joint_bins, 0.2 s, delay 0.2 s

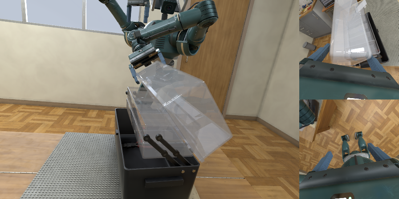R joints 132 13 -82 97 -47 100 -89, 289 12 505, 0 0 -100, 0 -100 0, 110. L joints 113 35 -125 109 -116 105 93, 496 307 289, 33 75 -57, 51 -65 -56, 110. Torso joints 416. Camera 1053 739 401, -76 -58 -29, -63 77 11

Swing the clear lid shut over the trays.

128 128 128 128 128 128 128 255 126 121 127 122 131 136 132 255 128
